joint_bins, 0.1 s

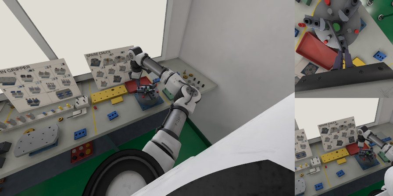R joints 65 87 -78 88 86 -102 147, 761 -213 999, 0 0 -100, -81 58 1, 8. Torso joints 681. Base. Head -26 49. Camera 240 -34 1470, 60 -29 -75, -44 -90 0

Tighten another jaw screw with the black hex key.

128 128 128 128 128 128 128 0 128 128 128 128 128 128
